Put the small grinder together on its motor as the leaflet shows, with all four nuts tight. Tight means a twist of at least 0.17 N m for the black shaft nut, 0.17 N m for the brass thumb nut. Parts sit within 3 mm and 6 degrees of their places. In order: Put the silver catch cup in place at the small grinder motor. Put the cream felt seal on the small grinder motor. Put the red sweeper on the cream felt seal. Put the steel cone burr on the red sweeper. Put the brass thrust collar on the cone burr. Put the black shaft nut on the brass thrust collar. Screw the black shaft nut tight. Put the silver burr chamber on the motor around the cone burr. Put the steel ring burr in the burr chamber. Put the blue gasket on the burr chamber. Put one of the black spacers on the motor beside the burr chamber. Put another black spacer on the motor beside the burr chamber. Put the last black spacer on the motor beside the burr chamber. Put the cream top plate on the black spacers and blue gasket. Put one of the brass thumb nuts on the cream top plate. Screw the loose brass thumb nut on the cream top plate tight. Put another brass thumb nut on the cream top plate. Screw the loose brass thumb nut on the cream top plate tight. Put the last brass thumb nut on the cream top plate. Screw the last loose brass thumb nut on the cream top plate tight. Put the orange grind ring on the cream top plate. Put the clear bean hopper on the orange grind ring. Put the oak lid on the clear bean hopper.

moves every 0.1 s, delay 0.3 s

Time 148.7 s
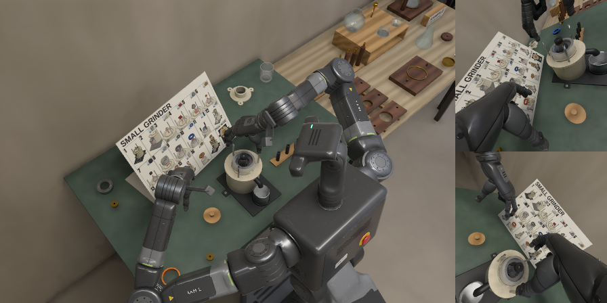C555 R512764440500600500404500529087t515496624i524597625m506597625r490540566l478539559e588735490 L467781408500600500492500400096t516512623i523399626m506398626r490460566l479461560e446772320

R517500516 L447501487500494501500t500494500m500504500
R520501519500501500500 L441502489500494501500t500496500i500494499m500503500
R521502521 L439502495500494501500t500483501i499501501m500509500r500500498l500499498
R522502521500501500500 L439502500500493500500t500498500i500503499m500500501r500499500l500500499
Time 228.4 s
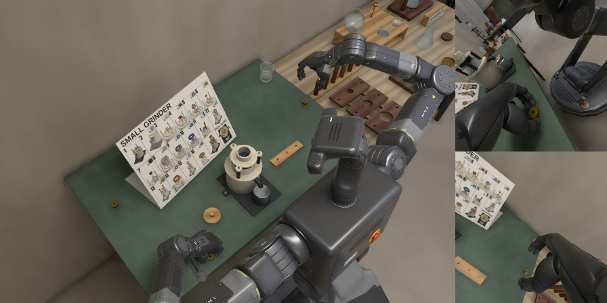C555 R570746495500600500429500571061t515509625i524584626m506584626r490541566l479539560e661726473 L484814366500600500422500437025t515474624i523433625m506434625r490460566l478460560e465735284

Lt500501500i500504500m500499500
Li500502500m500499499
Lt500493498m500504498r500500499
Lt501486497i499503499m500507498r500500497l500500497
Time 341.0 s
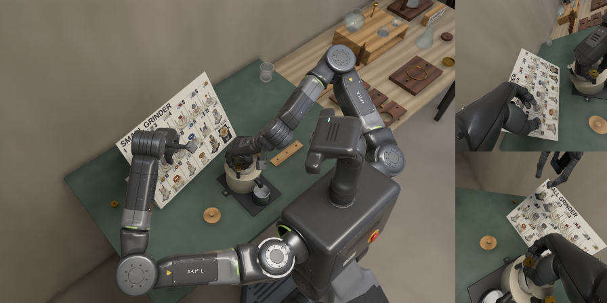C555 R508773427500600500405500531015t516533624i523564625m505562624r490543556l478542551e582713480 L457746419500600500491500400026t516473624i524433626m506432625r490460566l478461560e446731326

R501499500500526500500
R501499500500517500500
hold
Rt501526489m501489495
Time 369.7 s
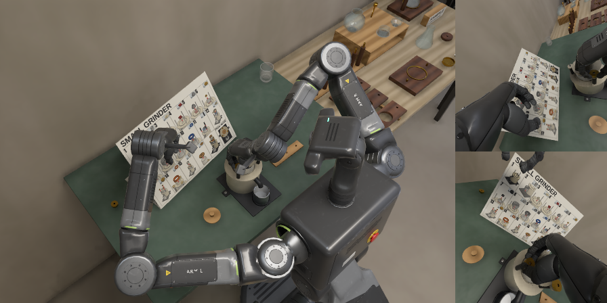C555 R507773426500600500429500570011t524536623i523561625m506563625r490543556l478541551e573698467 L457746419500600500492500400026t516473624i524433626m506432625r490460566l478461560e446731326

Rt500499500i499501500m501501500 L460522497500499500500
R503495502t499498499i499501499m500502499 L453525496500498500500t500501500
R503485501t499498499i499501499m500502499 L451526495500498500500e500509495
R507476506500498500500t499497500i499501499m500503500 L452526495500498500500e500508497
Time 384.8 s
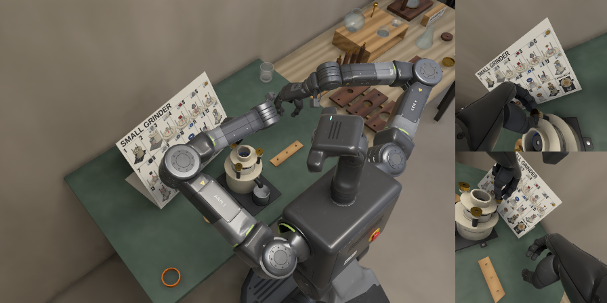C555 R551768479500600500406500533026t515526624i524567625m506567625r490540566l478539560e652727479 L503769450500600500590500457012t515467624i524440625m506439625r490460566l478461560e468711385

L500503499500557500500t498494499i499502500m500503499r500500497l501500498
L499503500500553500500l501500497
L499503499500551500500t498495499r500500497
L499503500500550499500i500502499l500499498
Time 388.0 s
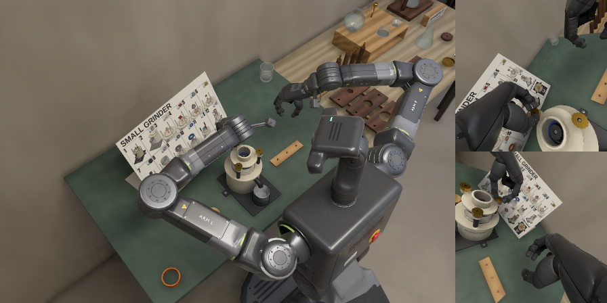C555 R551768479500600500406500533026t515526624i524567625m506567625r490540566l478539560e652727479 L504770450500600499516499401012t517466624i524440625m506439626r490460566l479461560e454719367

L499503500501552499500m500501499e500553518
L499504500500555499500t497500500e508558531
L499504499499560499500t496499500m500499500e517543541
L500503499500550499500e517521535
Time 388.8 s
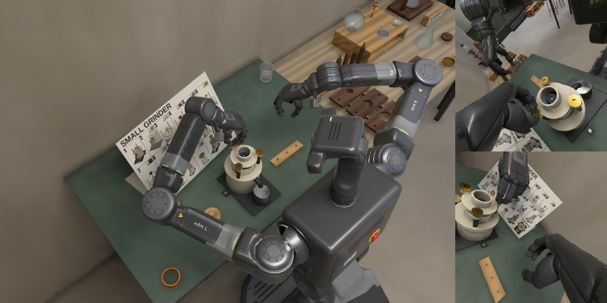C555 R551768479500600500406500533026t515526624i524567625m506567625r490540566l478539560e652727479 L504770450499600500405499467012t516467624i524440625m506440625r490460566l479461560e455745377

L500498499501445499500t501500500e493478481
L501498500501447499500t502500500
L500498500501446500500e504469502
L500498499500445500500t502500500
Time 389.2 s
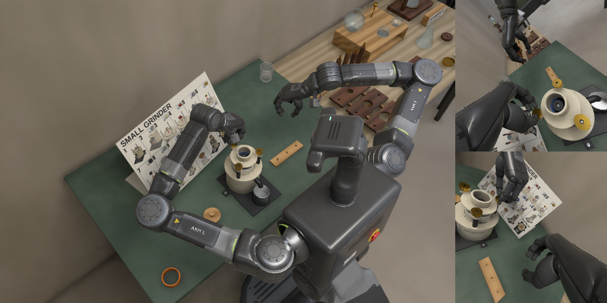C555 R551768479500600500406500533026t515526624i524567625m506567625r490540566l478539560e652727479 L503769450499600499437499422012t512466624i524440625m506439625r490460566l479461560e450741368

L500498499500442500500
L500499499500439500500
L499499499501436500500e531477545
Re500500500 L499499498500433500500e539462544
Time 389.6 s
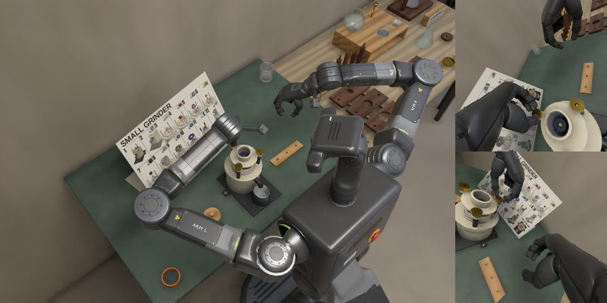C555 R551768479500600500406500533026t515526624i524567625m506567625r490540566l478539560e652727479 L503769450500600499504499400012t514466624i524440625m506439625r490460566l479461560e451730368

L500499498500441501500e545445533
L500502498500483501500e522456504
L499506498500528501500
L499505497499557500500m500501500
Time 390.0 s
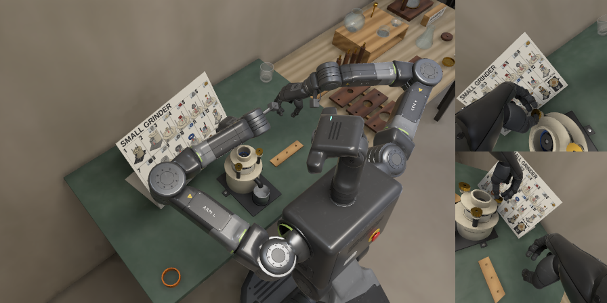C555 R551768479500600500406500533026t515526624i524567625m506567625r490540566l478539560e652727479 L503769450501600500578499437012t515466624i524440625m506439625r490460566l479461560e462720382

L499504497499565500500t499501500
L499504498499563500500
L500504499500558500500t496502500
L500503500500553500500
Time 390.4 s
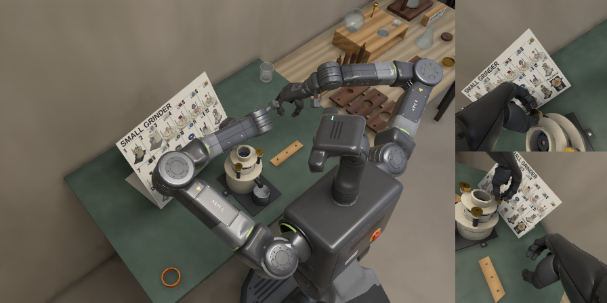C555 R551768479500600500406500533026t515526624i524567625m506567625r490540566l478539560e652727479 L504770450500600500569500427012t517466624i524440625m506439625r490460566l479461560e462712378

L499503499500551499500t495502501m500502500
L498503499500550499500
L498503500501551499500e495540506
L499504500501553499500t496501500e501556520
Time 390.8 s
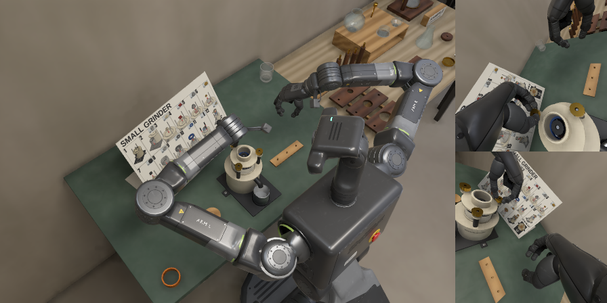C555 R551768479500600500406500534026t515526624i524567625m506567625r490540566l478539560e652727479 L504770450499600499505499400012t517466624i524440625m506439625r490460566l479461560e452722365

L499504500500555499500m500500499e509558532
L498504499500560499500t495500500m500499500
L499504499500556499500
L500504500500536499500
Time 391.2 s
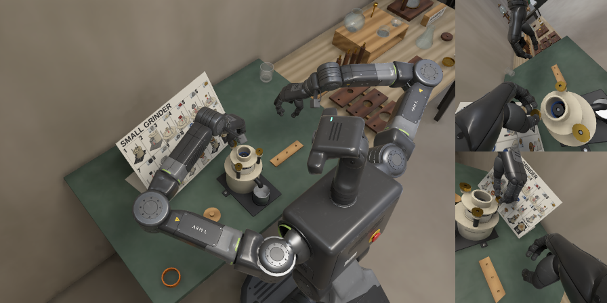C555 R551768479500600500406500534026t515526624i524567625m506567625r490540566l478539560e652728479 L504770450499600500435499424012t516467625i524440625m506441626r490460566l479461560e450736367

Lt496501500
hold
hold
L499500500500475499500
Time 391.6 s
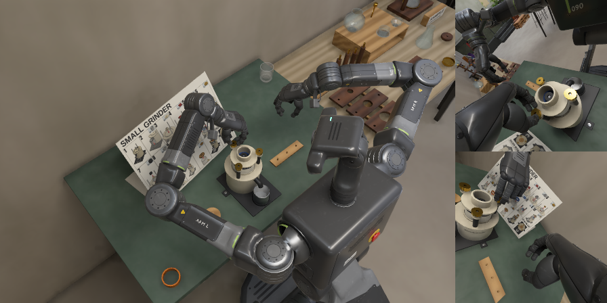C555 R551768479500600500406500533026t515526624i524567625m506567625r490540566l478539560e652727479 L504770450499600500402499481012t515467625i524440625m506440625r490460566l479461560e456745379

L499496501500451499500t498501500
L499496499501440499500e481488462
L500496498501442499500t500501500e486482468
L500498498501445499500t502500500
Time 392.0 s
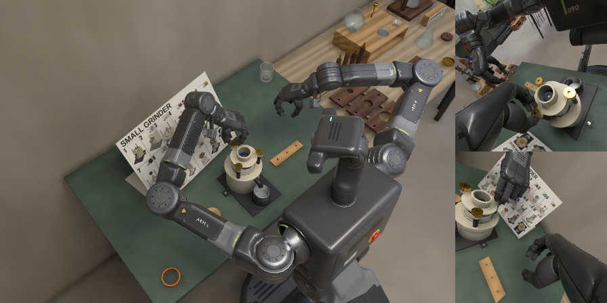C555 R551768479500600500406500533026t515526624i524567625m506567625r490540566l478539560e652727479 L504770450499600500403499474012t513467624i524440625m506440625r490460566l479461560e456745378

L500498499501446499500t503499500
L500499500501446499500e502485503
L500499500501445500500
L500499499500442500500
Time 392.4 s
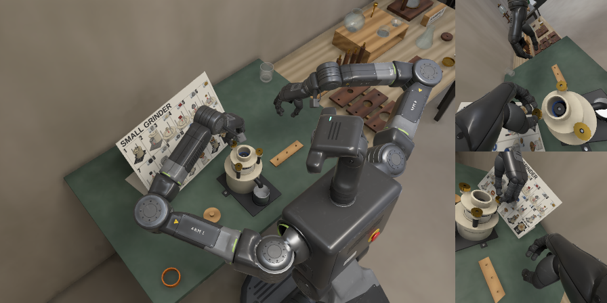C555 R551768479500600500406500533026t515526624i524567625m506567625r490540566l478539560e652727479 L503769450499600499441499419013t512467624i524440625m506440625r490460566l479461560e450739367

L499498499500439500500
L499498498500436500500e528479544
L500499498500434501500e536463544
Re499500500 L500499498500436501500e543448538
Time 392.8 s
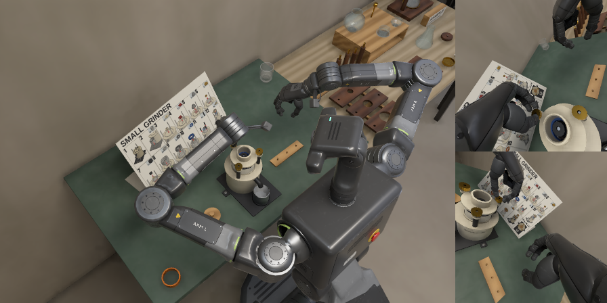C555 R551768479500600500406500533026t515526624i524567625m506567625r490540566l478539560e652728479 L503769450500600499519499402012t515467624i524440625m506440625r490460566l479461560e452733370

L499501498500472501500e522461512
L499505499500520501500
L499506498499554500500e469510462
L499505497499565500500e466518455
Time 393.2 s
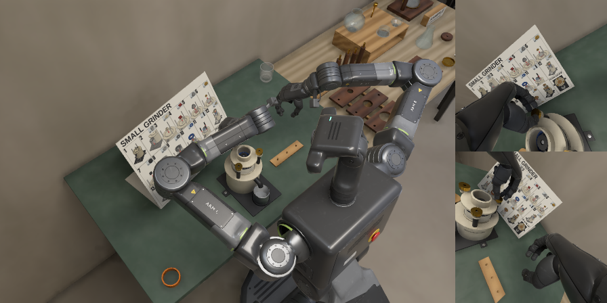C555 R551768479500600500406500533026t515526624i524567625m506567625r490540566l478539560e652728479 L503769450501600500587500450012t515467624i524440625m506440626r490460566l479461560e465720386

L500504498499564500500e469522456
L500504499500560500500t497501500e476526464
L500504499500556500500e482525472
L499504499500554499500t496502501
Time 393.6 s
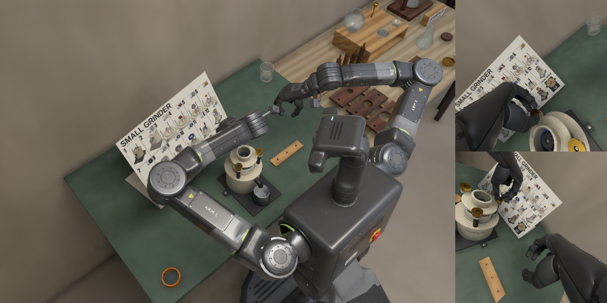C555 R551768479500600500406500533026t515526624i524567625m506567625r490540566l478539560e652727479 L503770450500600500555500416011t517466624i524440625m506440625r490460566l479461560e458718375

L498504499500551499500t496502501
L498504500500550499500t495502501e496533503
L499504500501551499500e502546517
L499504500500553499500t495502500e508548527
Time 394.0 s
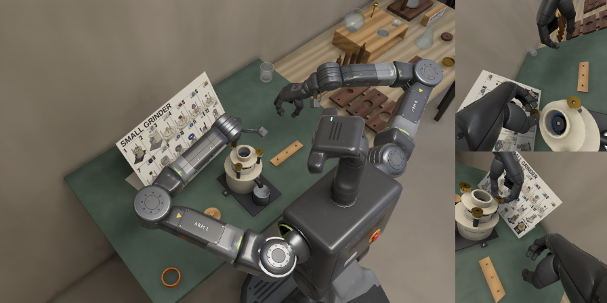C555 R551768479500600500406500534026t515526624i524567625m506567625r490540566l478539560e652728479 L504770450499600499482499402011t517466624i524440625m506439626r490460566l479461560e451727364

L499505500500558499500t495502500
L499503500500553499500
L500500500500513499500
L499497500500469500500t495502500
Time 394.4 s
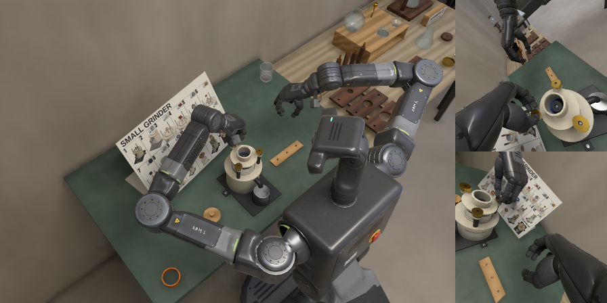C555 R551768479500600500406500534026t515526624i524567625m506567625r490540566l478539560e652728479 L504770450499600500430499428012t516467625i524440625m506440626r490460566l479461560e451741369

L499496499500445500500
L499496498501443499500e487481470
L500498498501445499500t502499500
L500499499501446499500t504499500
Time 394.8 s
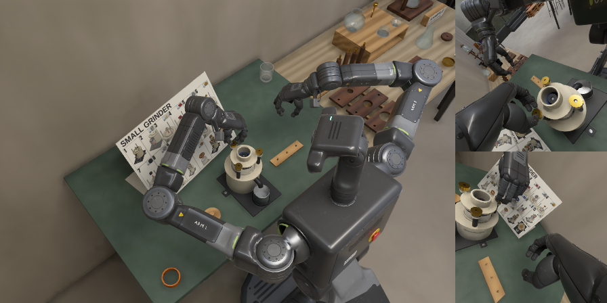C555 R551769479500600499406500533026t515526624i524567625m506567625r490540566l478539560e652728479 L504770450499600499412498453012t513467624i524440625m506440626r490460566l479461560e453744374

L501499500501447499500e503486504
L500498500501445500500t502499500
L500498499500442500500
L499499499500439500500
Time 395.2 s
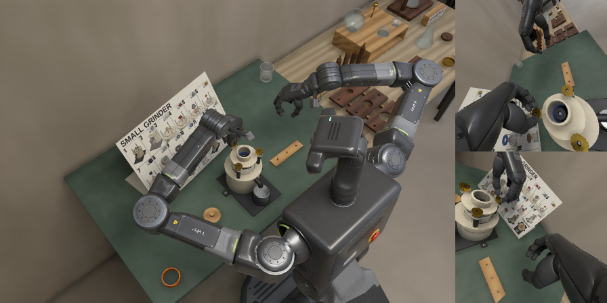C555 R551768479500600500406500533026t515526624i524567625m506567625r490540566l478539560e652728479 L503769450499600499468499405013t513468624i524440625m506440626r490460566l479461560e450736365

L500499499500437500500e528478544
L500499499500434501500e538460545
L500499498499438501500e544444536
L499502498500477502500e523456509
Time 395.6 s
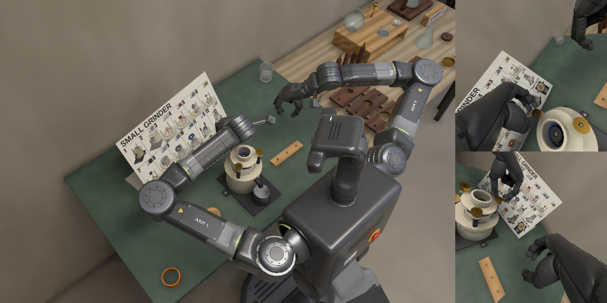C555 R551768479500600500406500533026t515526624i524567625m506567625r490540566l478539560e652727479 L503769450501600500532499405012t515467624i524440625m506440626r490460566l479461560e454730374

L499505498500524501500
L499506497499556500500
L499505497499565499500
L499505498499563500500
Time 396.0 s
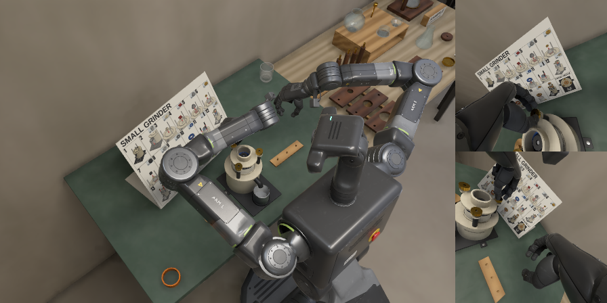C555 R551768479500600500406500534026t515526624i524567625m506567625r490540566l478539560e652727479 L503770451500600501590500457012t515467624i524440625m506439626r490460566l479461560e467714386

L500505499500560500500
L500504499500555500500t497501500
L499504499500553500500t496501500
L499504499500551499500
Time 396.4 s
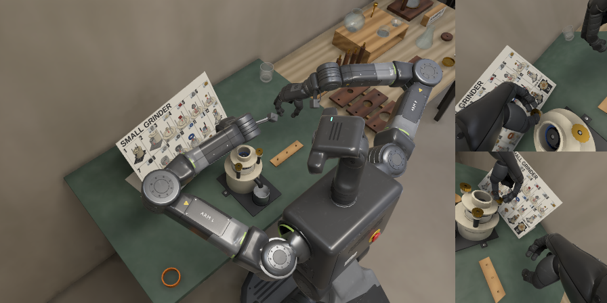C555 R551768479500600500406500533026t515526624i524567625m506567625r490540566l478539560e652727479 L504770450500600500533500406011t518466624i524440625m506440625r490460566l479461560e455720371

L499504500500550499500e497533505
L499504500500550499500t496501500e502546518
L499504500500554499500m500499500e509548529
L498504499500559499500
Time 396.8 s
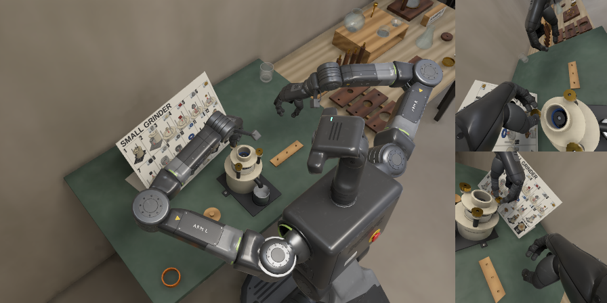C555 R551768479500600500406500534026t515526624i524567625m506567625r490540566l478539560e652727479 L504770450499600499464499407012t516466624i524440625m506440625r490460566l479461560e450729364

L499503500500550499500t496500501
L500499500500508499500t495501501
L500496500500466500500
L499497499501445500500e484486466
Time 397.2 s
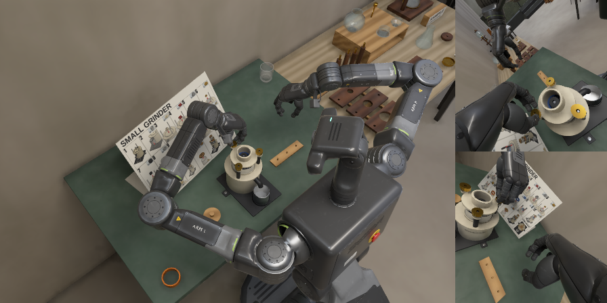C555 R551768479500600500406500533026t515526624i524567625m506567625r490540566l478539560e652728479 L504770449499600499412499452012t516466624i524440625m506440625r490460566l479461560e453744373

L499497498502443499500
L500498498501445499500t502500499
L500498499501446499500t503499499
L500499500501446500500e503483505
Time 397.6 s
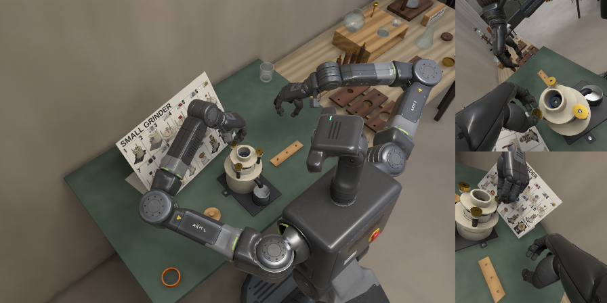C555 R551768479500600499406500534026t515526624i524567625m506567625r490540566l478539560e652728479 L504770450498600499424498435013t512467625i524440625m506439625r490460566l479461560e452742370

L500499500501445500500t502500500
L500499499500442500500
L499498499500438500500
L499499499500435500500e530475545
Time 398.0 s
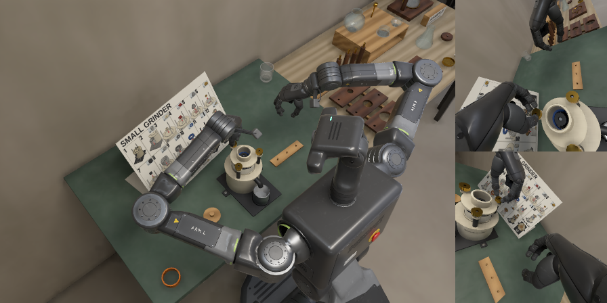C555 R551768479500600500406500534026t515526624i524567625m506567625r490540566l478539560e652727479 L503769450499600499486499401012t514466624i524440625m506439625r490460566l479461560e450735366

L500499499500434500500e538458543
L500499498500442501500e543445533
L499501498500482501500e519460505
L499505498499528501500
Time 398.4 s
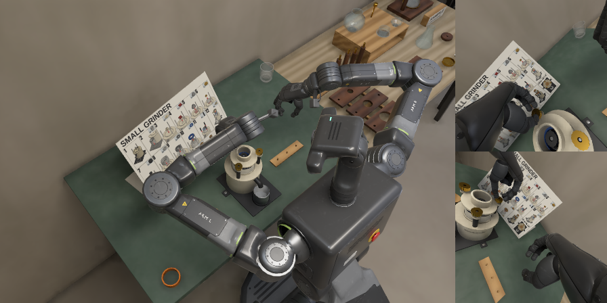C555 R551768479500600500406500533026t515526624i524567625m506567625r490540566l478539560e652728479 L503769450501600500562499422012t515467624i524440625m506439625r490460566l479461560e458727379

L499505497499558500500m500501500
L499504497500565500500
L500504498500562500500
L500504499500559500500t497501500
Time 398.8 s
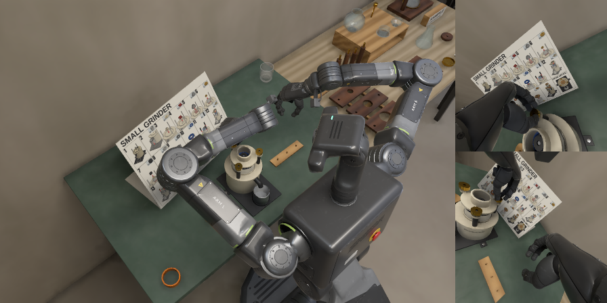C555 R552768479499600500406500534026t515526624i524567625m506567625r490540566l478539560e652727479 L503770451500600500582500443012t516467624i524440625m506439625r490460566l479461560e465713382

L500504499500556500500t496501501
L499504499500553499500t496501501
L499504499500551499500
L499504500500551499500t496501500m500501500e497534506
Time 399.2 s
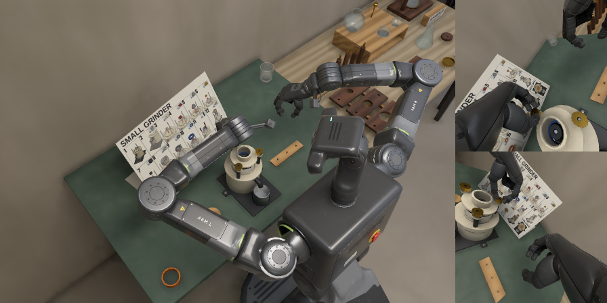C555 R551768479500600500406500533026t515526624i524567625m506567625r490540566l478539560e652727479 L504770450500600499514500401012t517466624i524440625m506439625r490460566l479461560e453722367

L499504500500551500500t496501500e503548520
L499504500500553499500e509547529
L499504500500559499500
L499504500500556499500t496500500
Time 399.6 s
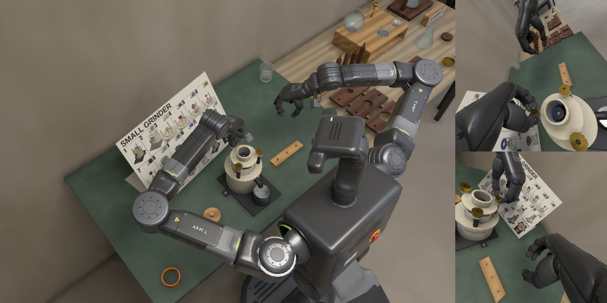C555 R551768479500600500406500534026t515526624i524567625m506567625r490540566l478539560e652728479 L504770450499600499447499415012t516466625i524440625m506440625r490460566l479461560e450732365

L500504500500536498500m500499500
hold
Lt496500500
Lt496500500
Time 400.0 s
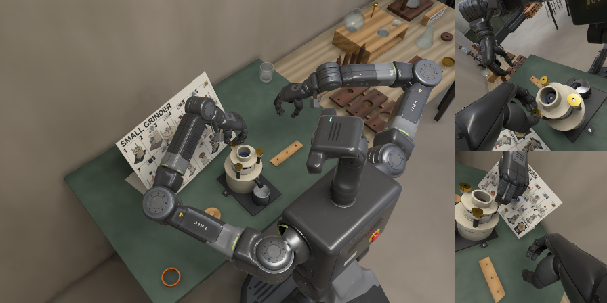C555 R551768479500600500406500533026t515526624i524567625m506567625r490540566l478539560e652728479 L504770450499600500404499471012t516467624i524440625m506440625r490460566l479461560e455744377

L500504500500499500500
L500501501500481500500
L500497501500457500500e484493470
L499496500501443499500
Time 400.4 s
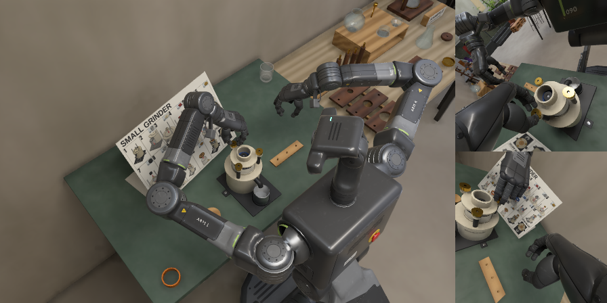C555 R551768479500600500406500533026t515526624i524567625m506567625r490540566l478539560e652728479 L504770449500600500401500483012t515467624i524440625m506439625r490460566l479461560e457745380

L499496498501442499500
L500498498501444499500t502500500
L500498499501446499500t503500500
L500499499501446500500t503500500
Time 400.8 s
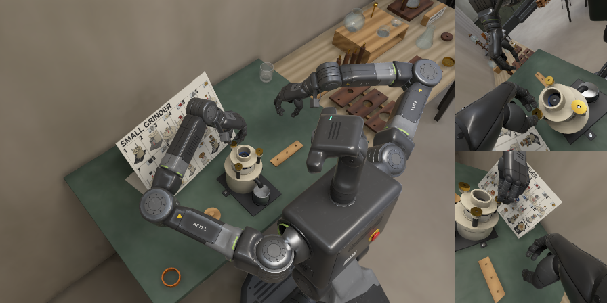C555 R551768479500600499406500533026t515526624i524567625m506567625r490540566l478539560e652728479 L504770450498600499414498450012t512467624i524440625m506439625r490460566l479461560e452742371

L500499499501445500500
L500498500501444500500
L500498499501440500500
L500499499500436500500
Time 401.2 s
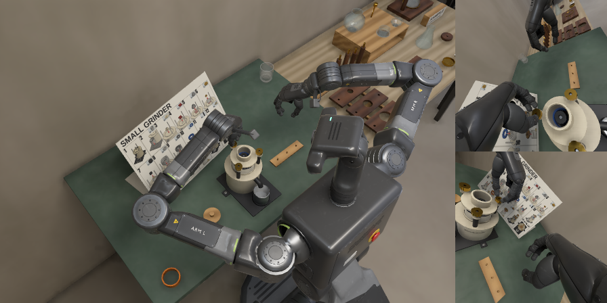C555 R551768479500600500406500534026t515526624i524567625m506567625r490540566l478539560e652728479 L503769450500600499470499405012t514467625i524440625m506439625r490460566l479461560e450735366

L500500499500435500500e534470545
L500499498499434501500e545447540
L499500498499464501500e530450516
L499503498500511501500
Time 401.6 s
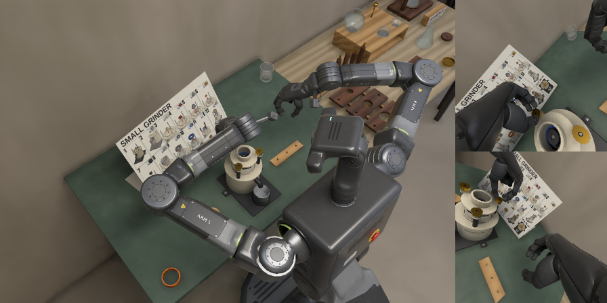C555 R551768479500600500406500533026t515526624i524567625m506567625r490540566l478539560e652727479 L503769450501600500555500416012t515467625i524440625m506439625r490460566l479461560e457728377

L499507497499549500500
L499504497499564500500m500501500
L499503498500564500500
L500503499500560500500
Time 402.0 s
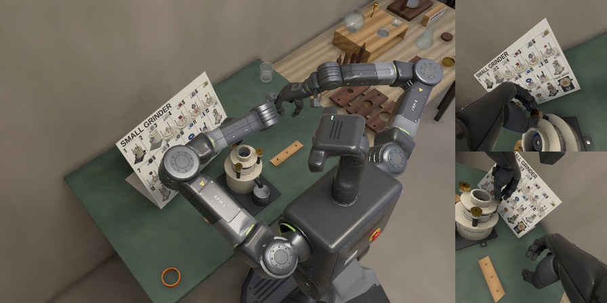C555 R551768480500600500406500534026t515526624i524567625m506567625r490540566l478539560e652727479 L503770450500600500589500455012t515467625i524440625m506439625r490460566l479461560e466713384

L500503499500557500500t497500500
L499503499500553500500t496500500
L499503499500551499500
L499503500500550499500
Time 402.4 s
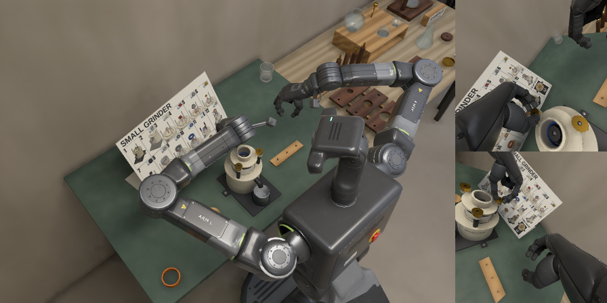C555 R551768479500600500406500533026t515526624i524567625m506567625r490540566l478539560e652727479 L504770450500600500521500402012t517466624i524440625m506439625r490460566l479461560e454722368

L499503500500551499500t496500500e500542514
L499503500500552499500e506549525
L499503500500557499500t496500500
L499503500500558499500t496500500
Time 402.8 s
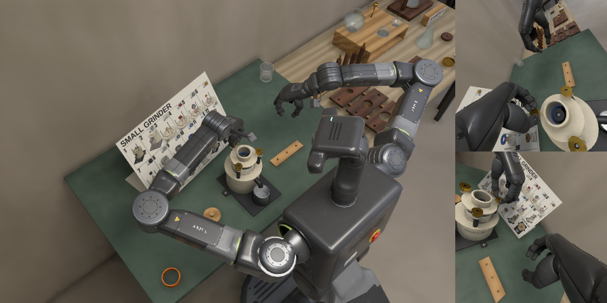C555 R551768479500600500406500534026t515526624i524567625m506567625r490540566l478539560e652727479 L504770450499600499454499411012t516467624i524440625m506440625r490460566l479461560e450731364

L500500500500523499500
L500496501500476499500t495501500
L500495500500449499500
L500496498501444499500t497500500e487483470
